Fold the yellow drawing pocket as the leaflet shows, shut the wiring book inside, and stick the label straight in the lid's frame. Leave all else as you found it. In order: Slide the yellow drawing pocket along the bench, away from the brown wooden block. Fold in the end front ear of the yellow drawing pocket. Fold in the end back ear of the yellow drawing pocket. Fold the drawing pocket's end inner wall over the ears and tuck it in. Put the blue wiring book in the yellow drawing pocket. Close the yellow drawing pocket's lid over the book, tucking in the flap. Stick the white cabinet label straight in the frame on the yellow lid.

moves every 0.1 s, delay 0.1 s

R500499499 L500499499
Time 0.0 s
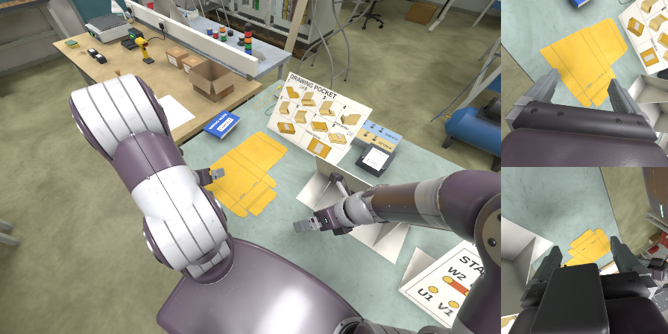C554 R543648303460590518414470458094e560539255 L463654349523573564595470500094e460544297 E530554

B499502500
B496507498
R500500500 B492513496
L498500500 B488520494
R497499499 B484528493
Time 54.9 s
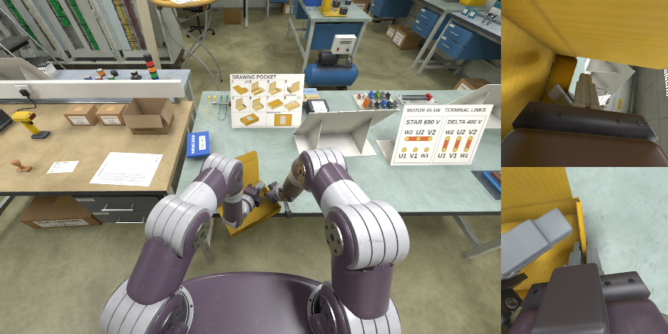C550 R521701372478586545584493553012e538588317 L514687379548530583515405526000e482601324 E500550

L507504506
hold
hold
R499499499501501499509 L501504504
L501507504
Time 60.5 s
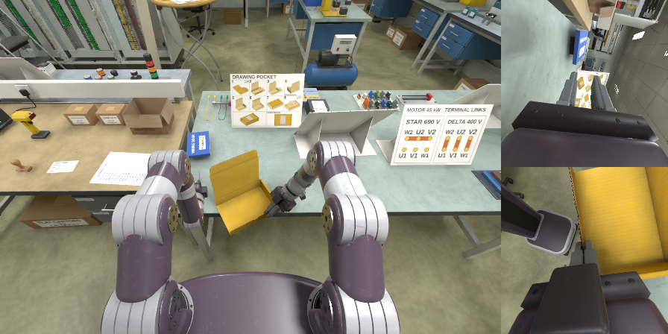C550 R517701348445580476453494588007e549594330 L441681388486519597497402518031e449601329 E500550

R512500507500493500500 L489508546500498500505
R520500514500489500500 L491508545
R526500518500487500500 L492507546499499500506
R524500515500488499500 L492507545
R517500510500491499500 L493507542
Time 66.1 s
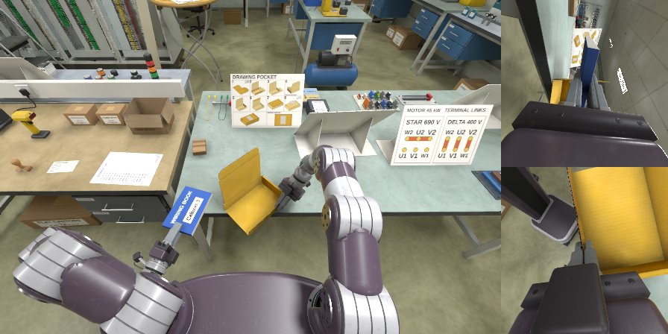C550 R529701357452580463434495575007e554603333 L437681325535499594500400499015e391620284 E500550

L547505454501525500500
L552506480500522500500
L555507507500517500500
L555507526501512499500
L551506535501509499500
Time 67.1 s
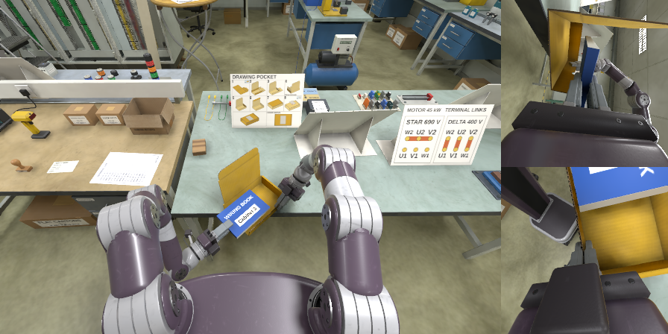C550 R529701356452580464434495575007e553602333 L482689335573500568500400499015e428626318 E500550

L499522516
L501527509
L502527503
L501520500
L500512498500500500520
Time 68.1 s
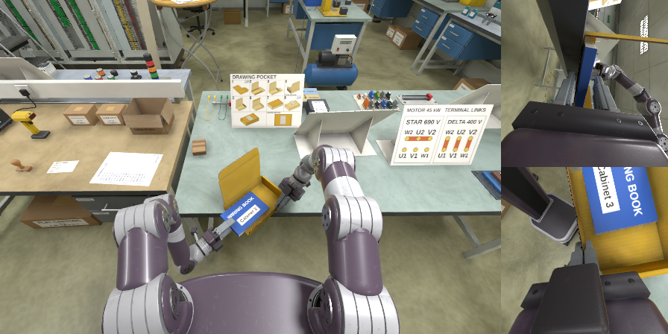C550 R529701357452580464434495575007e554603333 L482704341573499568499400499035e434638319 E500550

L477500478499500501485e461501487
L480499481493500506500
L490498490487500513476
L498498497483500519500
L502499499482501520500
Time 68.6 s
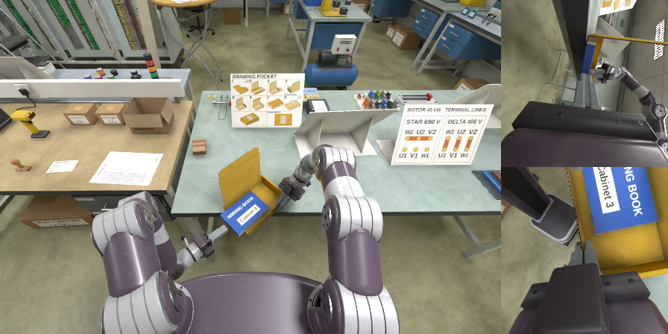C550 R529701357452580463434495575007e554602333 L475703335572517568512401512000e422632316 E500550

L508499505487501513500
L513499511
L516499514499500501500
L516498514
L517498514
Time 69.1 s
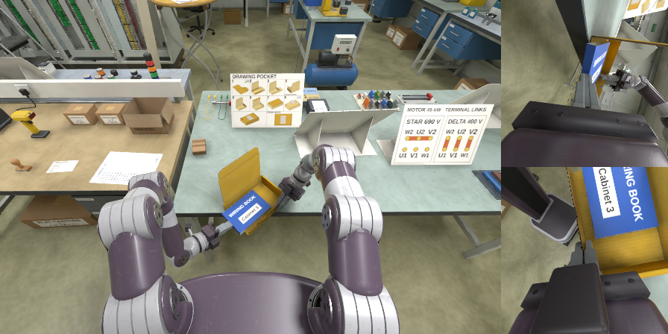C550 R529701357452580463434495575007e554602333 L480703339568537563527407526000e433617323 E500550

L516499513
L512499510
L508500506
L504500503
hold
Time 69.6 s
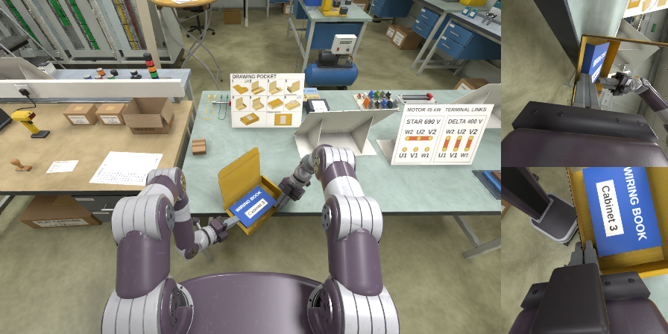C550 R529701357452580463434495575007e554602333 L486703345568537563527407526000e444615326 E500550

hold
L487486487
R500500499500502500500 L474471476
R499500498500510500500 L474458480
R496500497500520500500 L483450492500501500514
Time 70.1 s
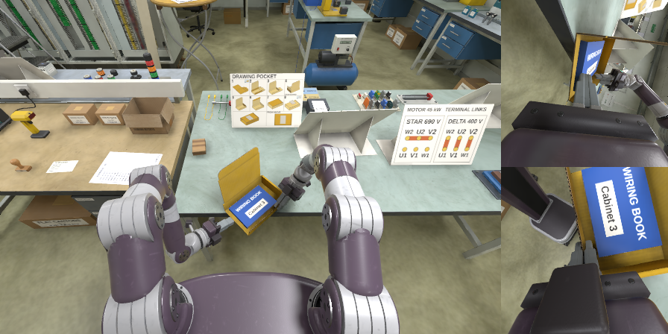C550 R529701356451580465436495577007e554602333 L479695339568538563527407526000e436610324 E500550

R491500497501532501500 L490447502498501498506
R488500497501541501500 L493449509495501496494
R488500498500538501500 L494459516490502493500
R490500500500528500517 L496471521486503490504
R493500501500515500500e497493501 L498481526483503488500e501483497
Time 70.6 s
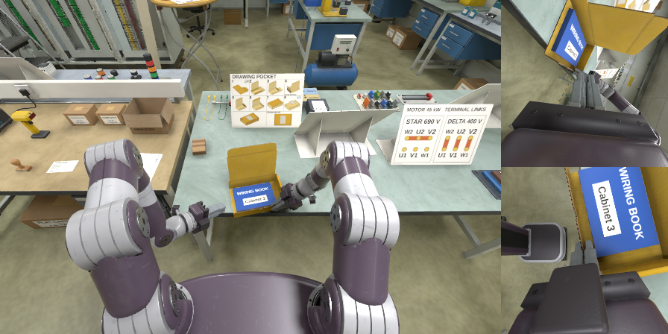C550 R524701357439579499490494599007e556593329 L474671343571540558522409536010e429582318 E500550

R499497500 L500487529480503486505
R512483498 L501488534476504484500
R524468498499501501515 L501487538473504483506
R524468500494505503500 L500485540471504482500
R517479504487510506496 L499485540471504481507
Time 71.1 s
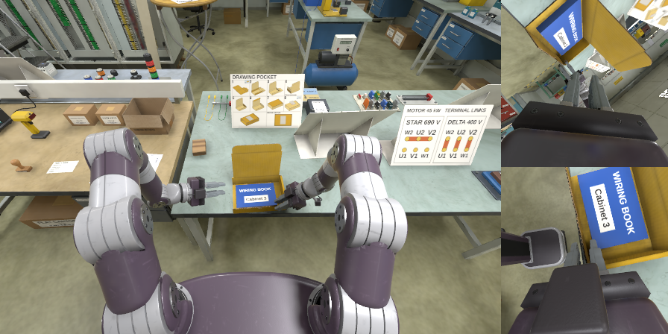C550 R529693356439579504500495600022e559586326 L474665361586537536502428570021e430577320 E500550

R509489509480516510500 L499486541471504480500
R506495512476520512497 L499486543470504480506
R505497513474521513500 L499485543470503480500
R504497513475520512496 L499485540472503481506
R503497509481516510500 L499487530479502485500
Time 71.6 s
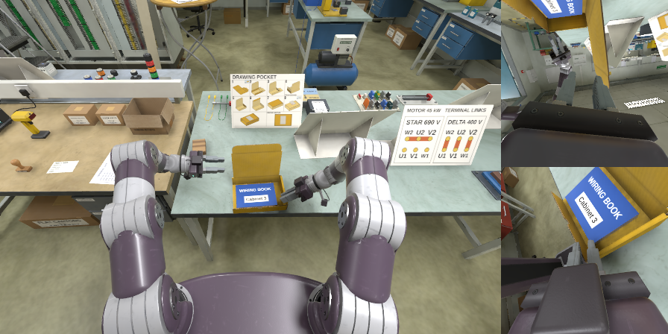C550 R533689361425567497528535589011e567590327 L473658383598518513492476597040e430595329 E500550

R502498506488511507500 L499491520486501489500
R502498504491509505500 L499492515489500491500
R502498504491508505500 L499493515489500492500
R502498505491508505500 L498493517490500492500
R502498507487511506503 L499494511492500493500
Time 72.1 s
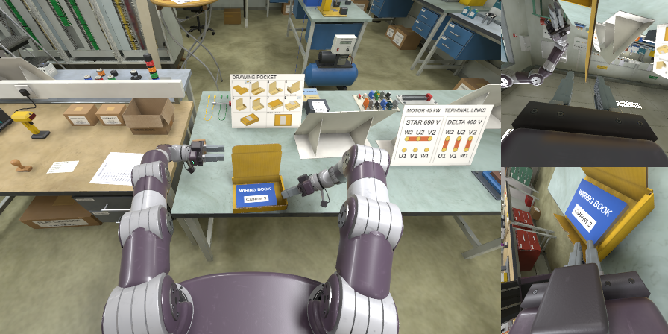C550 R534689365418557498538558572011e571598329 L473654395600505506494503600040e431617332 E500550

R503498511481516509500
R505497514477520512493
R506497514475521513500 L501498498
R506496515475521512495
R506497516475522512500
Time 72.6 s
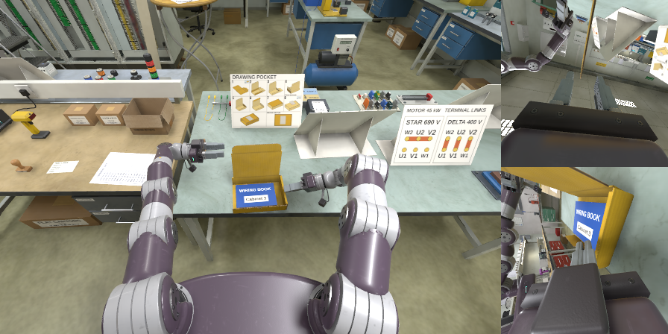C550 R536688372409542506542586530000e575607330 L473653397600500506494509599040e432633330 E500550

R504497512481518510500
R502498505491509505500
hold
hold
hold
R499499499500500500500
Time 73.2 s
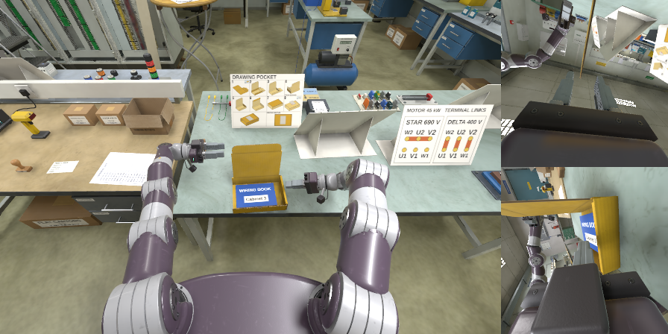C550 R538687377408535516535593503000e577611329 L473653397600500506494509599040e432633330 E500550

R499501499 L503498498e501495503
R497507498500499500500 L515498498
R494514498500498501500 L530498497500499500500
R495513498500498501500 L538498495
R498508499 L538499496499499501500
R500505499 L529499498499499501500
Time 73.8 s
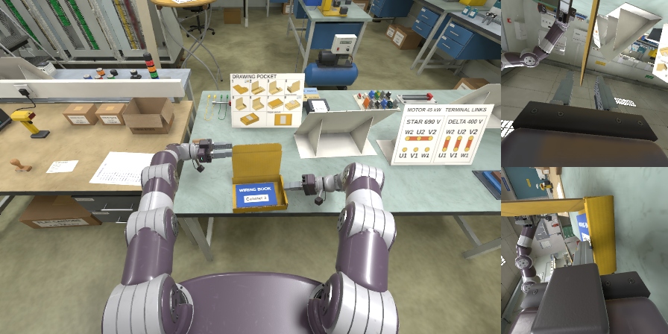C550 R536691376407534514534594503000e576616329 L483653397600499507493509599040e436619333 E500550

R499505498 L519499499500499500460
L509500499
hold
hold
hold
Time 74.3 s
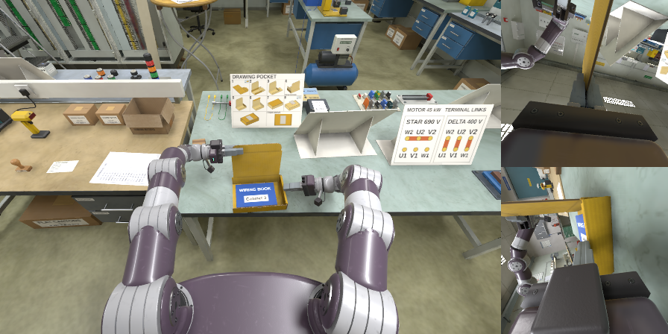C550 R536692377407533514534594503000e576618330 L492653397600499508492510599006e442615335 E500550

hold
L500499498501500501500
L501498489512500501500
L501498478526500502500
L502499475532500503500
L501501478534501504500
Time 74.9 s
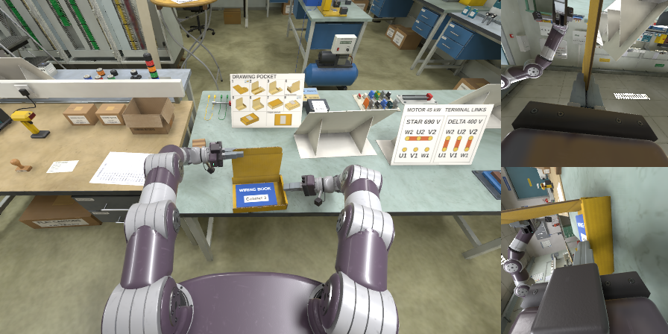C550 R536692377407533514533594503000e576618330 L493653391600499509491485599006e441610335 E500550

L501502481534501504500
L501502482534500503500
L501503483535500503500
L500504485535500503500
L500505486536500503500
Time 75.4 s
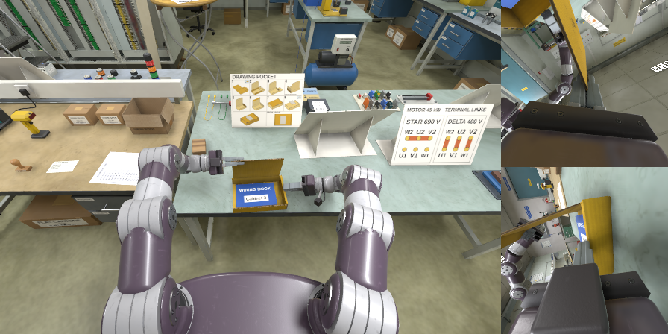C550 R536692377407533514533594503000e576618330 L493654382600499508494432573006e441602333 E500550

L501505486536500503500
L501506487535500503500
L501507488535500503500
L501508488535500503500
L501508488536500503500
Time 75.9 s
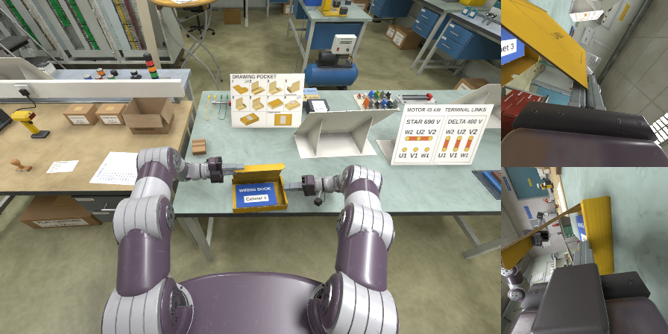C550 R536692377407533514533594503000e576618330 L494658375600500508498402518006e441602332 E500550

L501509488536500503500
L501510489537500503500
L502510489537500503500
L502511488537500503500
L502517483539500503500
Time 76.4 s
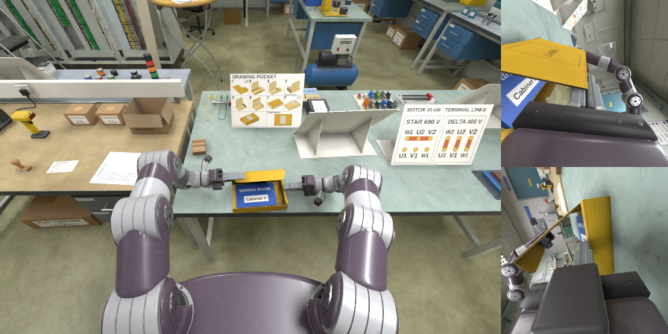C550 R536692377407533514533594503000e576618330 L494663370600500508504411454006e441604331 E500550

L502523478540500503500
L503528478539500503500
L502530481536500502500
L502528485533500502500
L502525489531500502500
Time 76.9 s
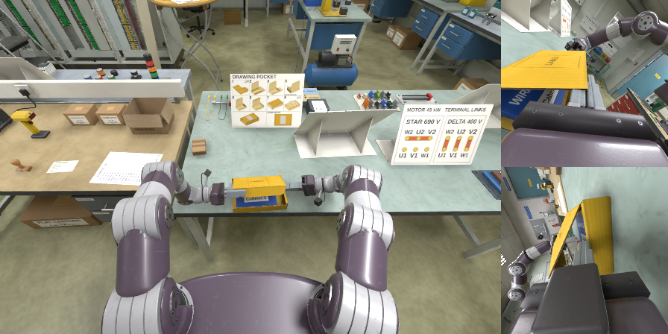C550 R536692377407533514534594503000e576618330 L495677359600500508507458409006e441612329 E500550

L501522492527500502500
L501520494523500501500
R499503498 L501518495518499500500
R499501498 L501516496514499500500
R501488496500500498500 L501510497509499500500
